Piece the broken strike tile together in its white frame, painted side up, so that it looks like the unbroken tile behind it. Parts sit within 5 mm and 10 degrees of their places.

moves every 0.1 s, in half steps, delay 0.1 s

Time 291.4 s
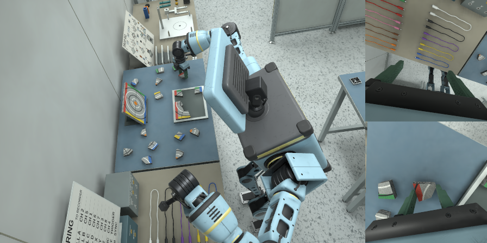C554 R454818568499600500563501423049e529744560 L472749332500600501481499598110e525722282

R489456432500460500500
R485474399501438498500
R480488381500424500500
R478500374498418499500
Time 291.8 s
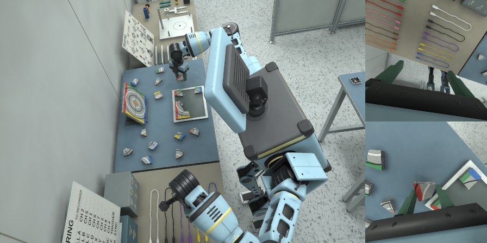C554 R451811548499600501590501457049e527745560 L472749331500600501481499598110e525722282

R481506383498426499500
R484508403498444499500
R489510426500462500500
R493512448500478500500
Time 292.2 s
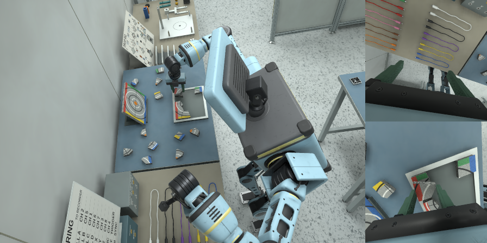C554 R448813526499600500600501500049e517748558 L472749331500600501481499598110e525722282

R495508469498488499500
R497502489
hold
R500500500
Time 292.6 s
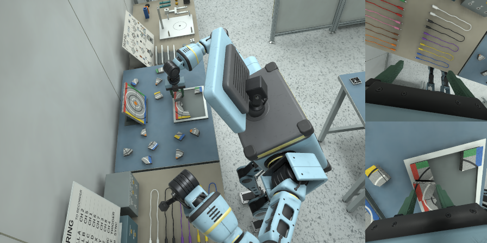C554 R447814522499600499600501506049e515749557 L472749332500600501481499598110e525722282

hold
R500502500
R500504500
R500508500
R500510500
